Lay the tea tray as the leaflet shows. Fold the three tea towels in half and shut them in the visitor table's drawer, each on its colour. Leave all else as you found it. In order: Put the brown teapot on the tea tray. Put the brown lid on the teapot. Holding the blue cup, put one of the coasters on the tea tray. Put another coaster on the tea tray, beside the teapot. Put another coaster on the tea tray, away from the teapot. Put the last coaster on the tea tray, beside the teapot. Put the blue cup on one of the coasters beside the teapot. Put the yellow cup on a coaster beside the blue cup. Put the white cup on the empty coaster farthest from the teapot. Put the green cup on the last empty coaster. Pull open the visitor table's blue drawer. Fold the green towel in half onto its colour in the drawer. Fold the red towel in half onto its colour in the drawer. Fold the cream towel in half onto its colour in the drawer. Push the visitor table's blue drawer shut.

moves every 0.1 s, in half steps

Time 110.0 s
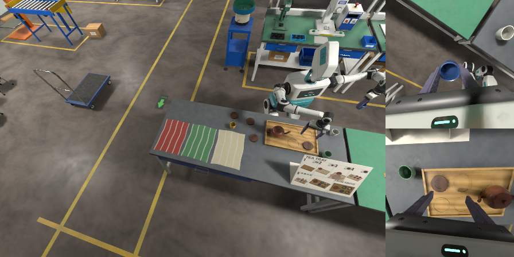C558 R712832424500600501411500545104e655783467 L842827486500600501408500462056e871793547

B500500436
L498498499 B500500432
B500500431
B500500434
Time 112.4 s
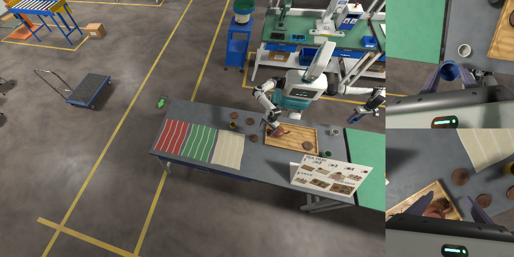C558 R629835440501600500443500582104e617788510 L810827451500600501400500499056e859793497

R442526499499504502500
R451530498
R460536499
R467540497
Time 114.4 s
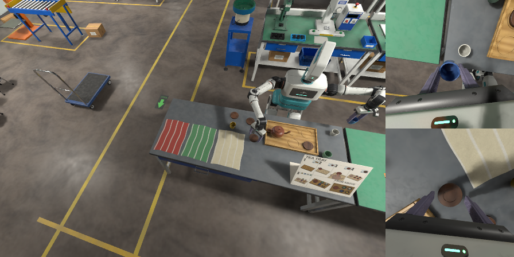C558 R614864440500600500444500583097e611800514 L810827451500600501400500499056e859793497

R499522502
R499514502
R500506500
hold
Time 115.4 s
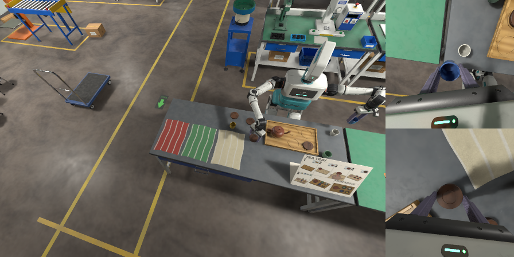C558 R614867440500600500444500583083e610802514 L810827451500600501400500499056e859793497

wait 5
R500494500
R500486500
R501474498
R499464497
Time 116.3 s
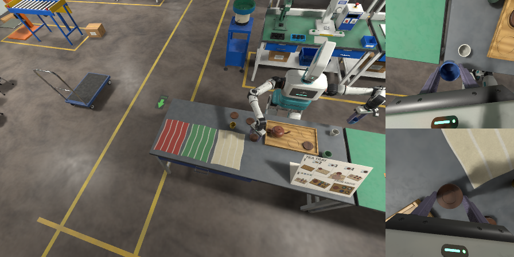C558 R614864440500600500444500583083e611800514 L810827451500600501400500499056e859793497

R501458498
R503452499
R506446496
R512440492
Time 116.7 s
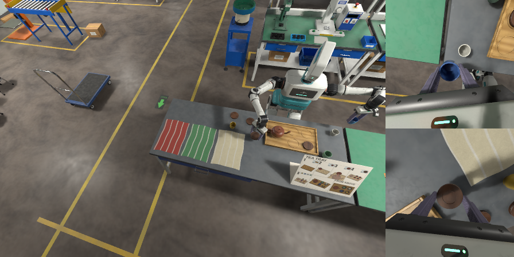C558 R615853440500600500444500583083e612796513 L810827451500600501400500499056e859793497

R519434490
R526430489
R534432490500498500500
R542440491500496500500
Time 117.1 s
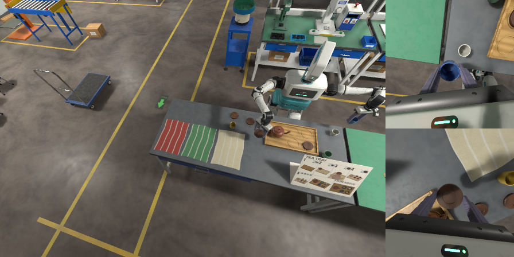C558 R620838437501600500444500583083e618790509 L810827451500600501400500499056e859793497

R554458489500490500500
R565476487500486500500
R574488487500484500500
R579496486500482500500e527488481
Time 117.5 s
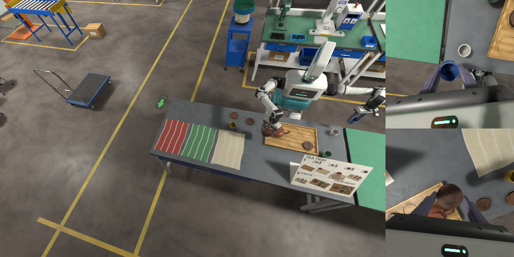C558 R634832435500600500436500577083e623786505 L810827451500600501400500499056e859793497

R581500487500482500500
R579500486501482498500
R579502486501482498500
R579502486500482500500
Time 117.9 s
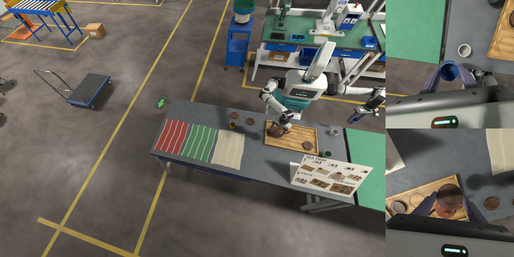C558 R652832432500600501426500567083e631785500 L810827451500600501400500499056e859793497

R581504485500480500500
R584506484499480497500
R584506484499482497500
R581504485500482500500
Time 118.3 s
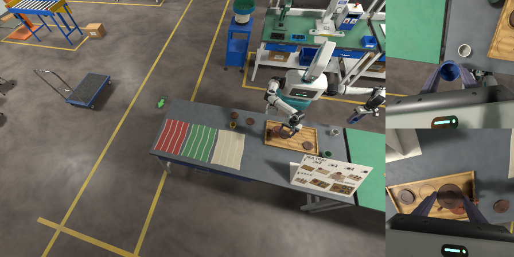C558 R670833428501600501417500556083e641785494 L809827451500600501400500499056e859793497

R581502485500482500500
R578504484498482499500
R569512484498486499500
R562522486500490500500
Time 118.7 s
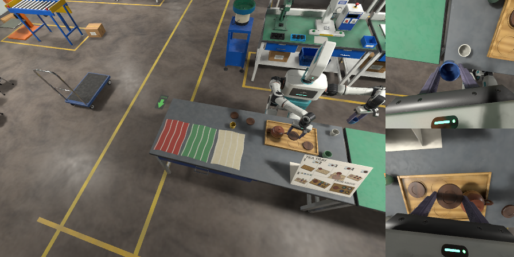C558 R687834425501600501410500545083e653785489 L810827451500600501400500499056e859793497

R553532487500494500500
R541540488
R530544495
R522546498
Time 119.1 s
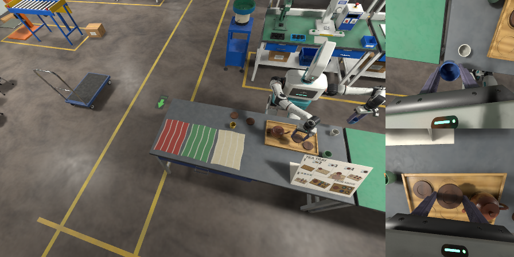C558 R697843423500600501409500542083e660790486 L810827451500600501400500499056e859793497

R512546498
R501544498
R498542499
R498540499500498500500
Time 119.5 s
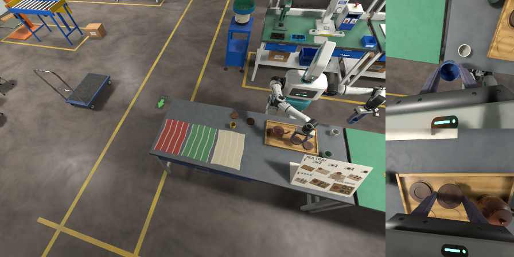C558 R698853423501600501409500542083e658794485 L809827451500600501400500499056e859793497

R498536499
R499528502
R502522501
R502520501
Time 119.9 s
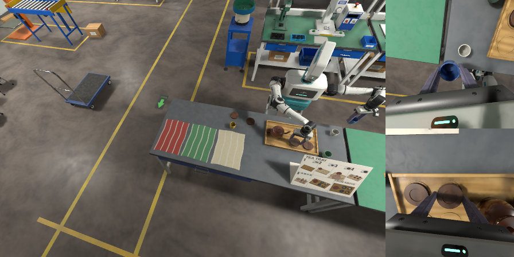C558 R698860423500600501409500541083e657798484 L810827451500600501400500499056e859793497

R500514500
R498508499
R500504500
R500502500
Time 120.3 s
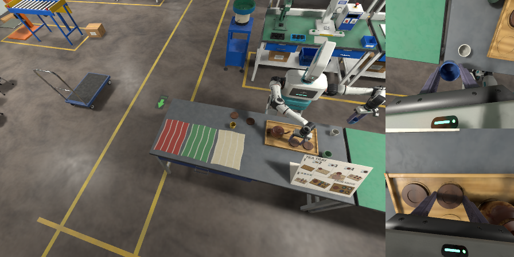C558 R698862423500600501409500541083e657799484 L810827451500600501400500499056e859793497

hold
hold
hold
R497502501e497492503
R497504503
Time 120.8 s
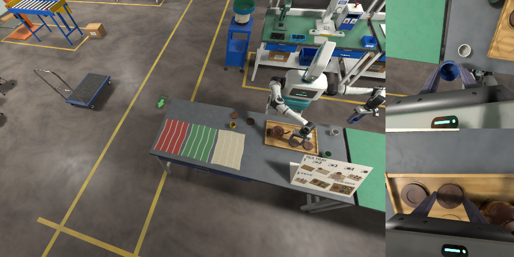C558 R698862423500600501409500541083e657798484 L810827451500600501400500499056e859793497

R499504502
R499504502
R499504502
R500504500
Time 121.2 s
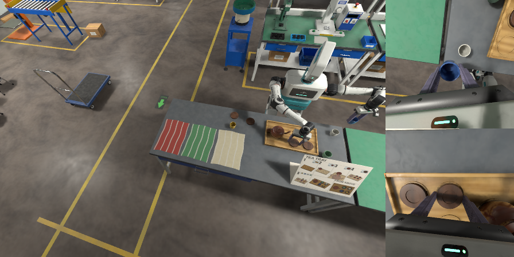C558 R698863423500600501409500541083e656798484 L810827451500600501400500499056e859793497

R500504500
R500504500
R500504500
R500504500
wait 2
R500500500
hold
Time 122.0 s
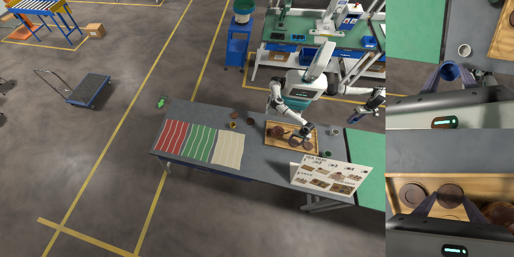C558 R698864423500600501409500541083e656799484 L810827451500600501400500499056e859793497

hold
hold
R500500500500500500514
R500500500500500500510
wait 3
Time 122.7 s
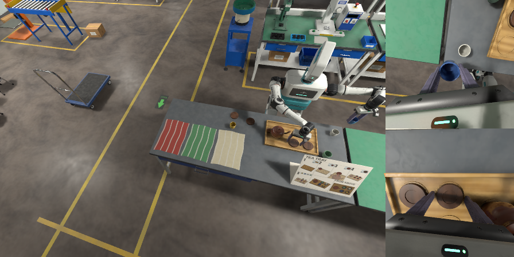C558 R698864423500600501409500541093e656799484 L810827451500600501400500499056e859793497

hold
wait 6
R501498498
R501492498
R502476501
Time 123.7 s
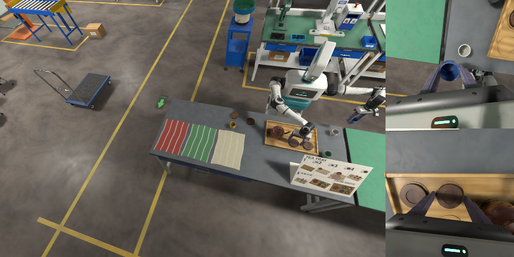C558 R698863423500600501409500541093e656798484 L810827451500600501400500499056e859793497

R499460504
R496448505
R495440507500500500504
R494430510
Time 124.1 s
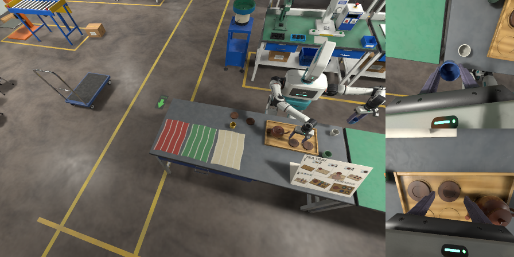C558 R697850424500600500409500541093e656793485 L810827451500600501400500499056e859793497

R490426515500502500507
R483432526500506500500
R475444535500508500500
R457464543502514501500
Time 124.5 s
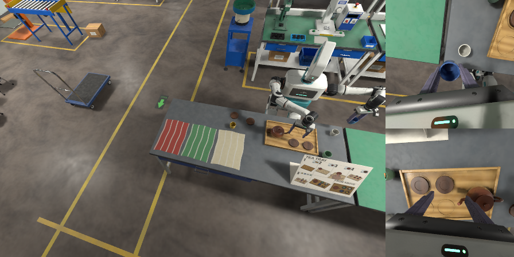C558 R692836430500600500411500546100e651785489 L810827451500600501400500499056e859793497

R444480549502520501500
R435492549501524498500
R429496549501526498500
R422498551502526501504
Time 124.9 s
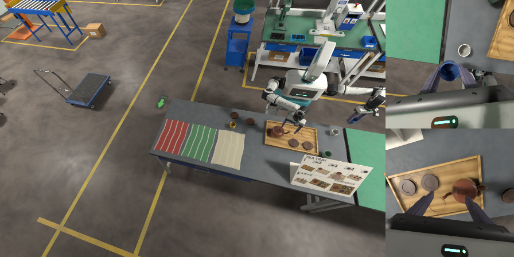C558 R677834441501600499421501562100e634784498 L809827451500600501400500499056e859793497

R420500554502526501500e429496554
R423500553503528499500
R424500551503528499500
R425500552502526501500
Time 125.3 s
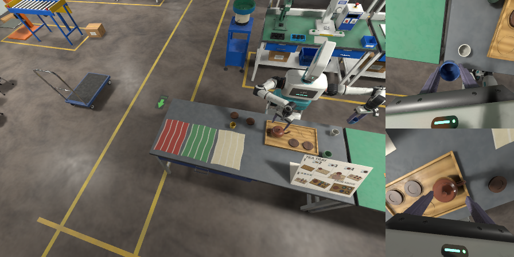C558 R660834453501600500436501577104e619784510 L810827451500600501400500499056e859793497

R426498555502526501500
R426498555502526501500
R427500553502526501500
R428500551502526501500e463508565
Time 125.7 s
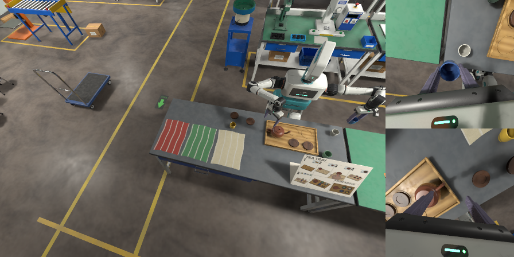C558 R644834465501600500453501588104e608787525 L810827451500600501400500499056e859793497

R428502551502526501500
R431506548502520501500
R437514544502516501500
R441520539500512500500
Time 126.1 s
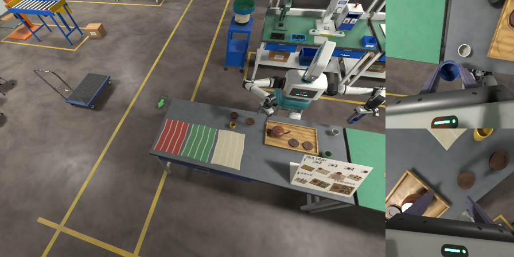C558 R629836475501600500467500594104e601791539 L810827451500600501400500499056e859793497

R445524536500508500500
R448526533
R453528531502502501500
R458532529502504501500
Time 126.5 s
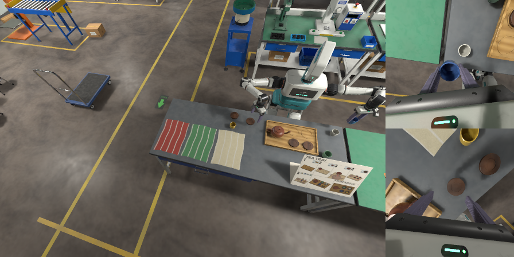C558 R618842482501600500470500595104e597797549 L810827451500600501400500499056e859793497

R466538525
R478544517
R492546510
R499544504
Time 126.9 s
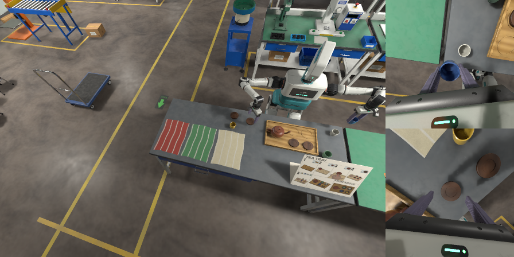C558 R614852486501600500471500596104e596802555 L810827451500600501400500499056e859793497

R501540503
R499530502
R500518500
R502508501
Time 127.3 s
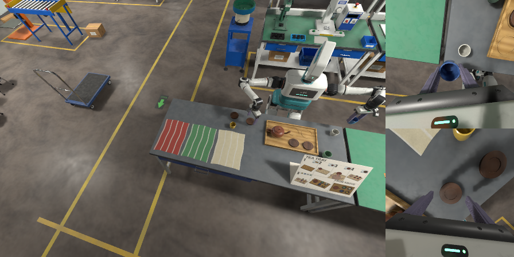C558 R614858486501600501471500596104e596804557 L810827451500600501400500499056e859793497

hold
hold
hold
R498504499
R497508501500502500496
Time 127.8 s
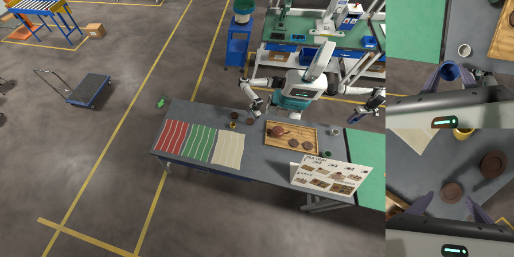C558 R614859486501600500471500596104e596804557 L810827451500600501400500499056e859793497

R499518502
R499526502500500500492
R499530504
R500528504
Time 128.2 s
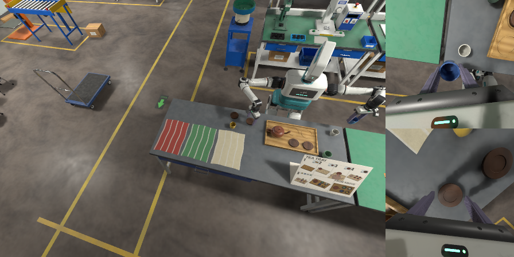C558 R614864487501600501471500596096e596805558 L810827451500600501400500499056e859793497

R501522503
R502514501
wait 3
R500500500500500500470
hold
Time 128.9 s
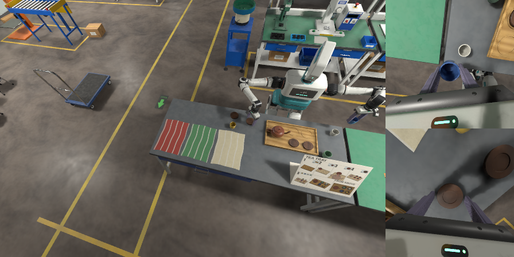C558 R614867487501600500471500596096e596806558 L810827451500600501400500499056e859793497

hold
hold
hold
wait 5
R500494500
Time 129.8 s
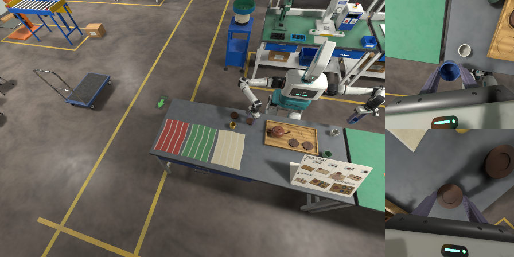C558 R614867487501600500471500596083e596806559 L810827451500600501400500499056e859793497

R498486499
R497474501e501488503
R500464500
R503454497
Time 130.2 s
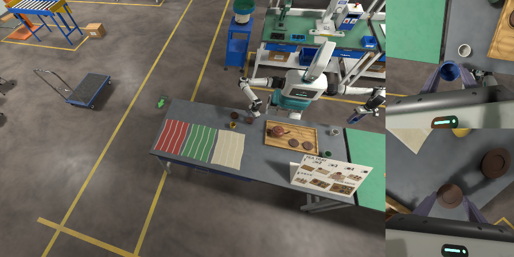C558 R614861487501600500471500596083e596804558 L810827451500600501400500499056e859793497

R506450496
R516444491
R530442490
R543442485
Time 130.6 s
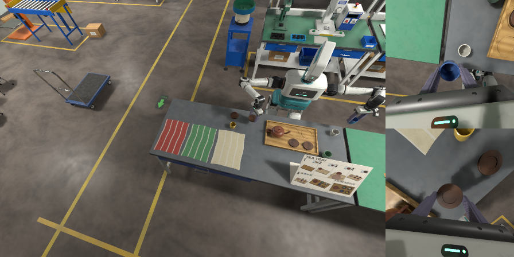C558 R618849485501600500471500596083e596801554 L810827451500600501400500499056e859793497

R552444478
R559450476500496500500
R563460478500494500500e514464458
R569474478500492500500
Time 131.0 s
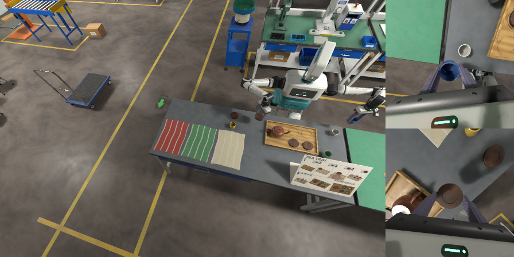C558 R631838481500600500469500595083e599793544 L810827451500600501400500499056e859793497

R577486475501488498500
R582496472499486497500
R583500471498486499500
R585502471500486500500
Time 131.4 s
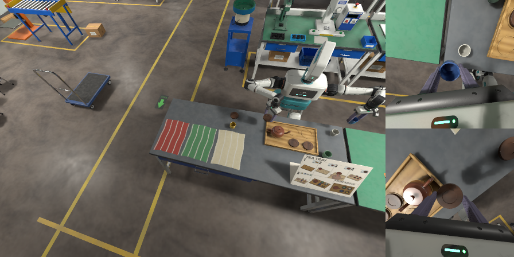C558 R648837475500600500460500592083e604788532 L809827451500600501400500499056e859793497

R587502472501486498500e536476441
R587502472499486497500
R587500472498486499500
R585502471498488499500
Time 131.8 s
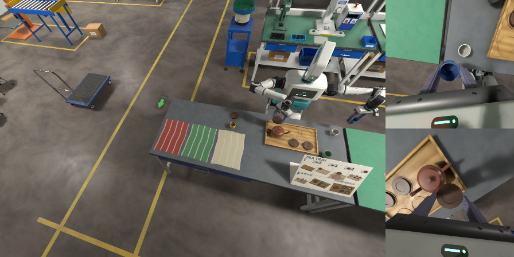C558 R668837469500600501450499587083e614784518 L809827451500600501400500499056e859793497

R583504471499488497500
R583502471501486498500e556484447
R585498470500486500500
R588498468498486499500
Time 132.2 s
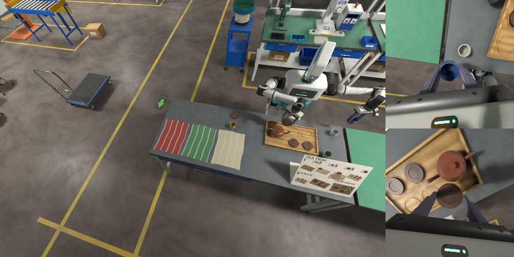C558 R686837462500600501442499581083e627780505 L810827451500600501400500499056e859793497

R586500468498486499500
R584498469498486499500
R582498472498486499500
R578502471498488499500
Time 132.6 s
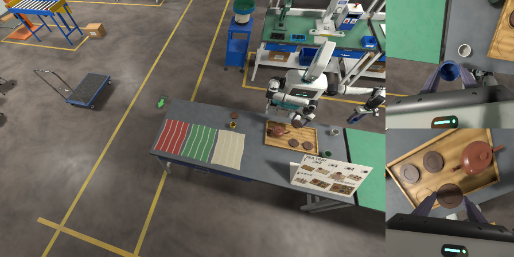C558 R705837455500600501433499574083e643780495 L810827451500600501400500499056e859793497

R575508470498490499500
R569520474498492499500
R562528480
R554536478e549512485
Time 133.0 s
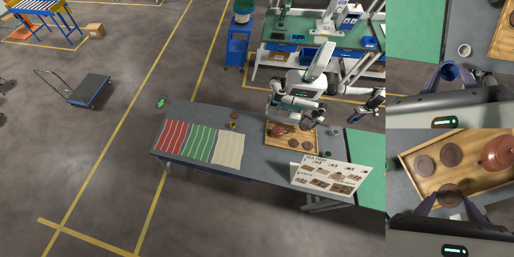C558 R721841450500600501429499570083e658782489 L810827451500600501400500499056e859793497

R549540479
R548538483
R545536485
R532538489
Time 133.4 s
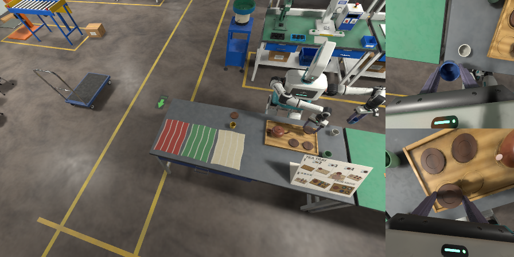C558 R731850446500600501429500571083e669786486 L810827451500600501400500499056e859793497

R519540495
R509536499
R504532501
R501526503
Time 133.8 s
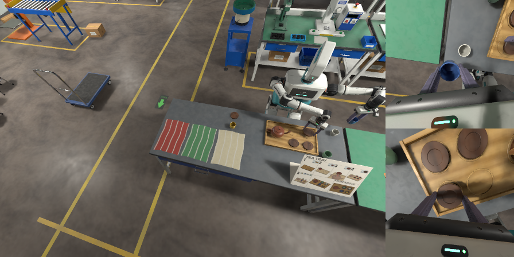C558 R734858445500600500429500570083e671790484 L810827451500600501400500499056e859793497

R499522502
R499516502
R499510502
R500506500
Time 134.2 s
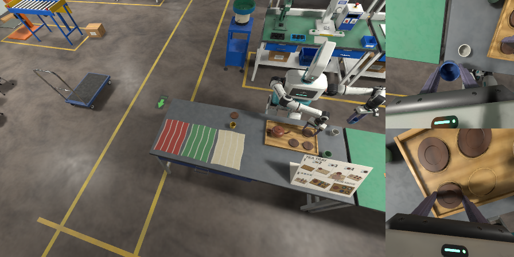C558 R734862446500600500429500571083e670792484 L810827451500600501400500499056e859793497

hold
hold
R500498500
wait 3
R501502498
R499504497
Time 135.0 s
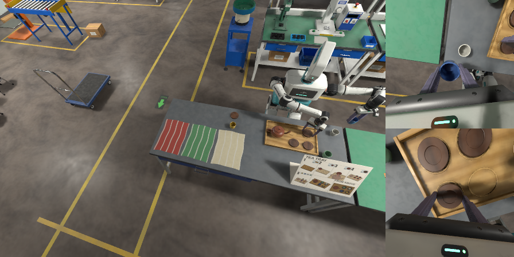C558 R734862445500600500429500571083e670792484 L810827451500600501400500499056e859793497

R501506498
R501506498
R500506500
R500506500
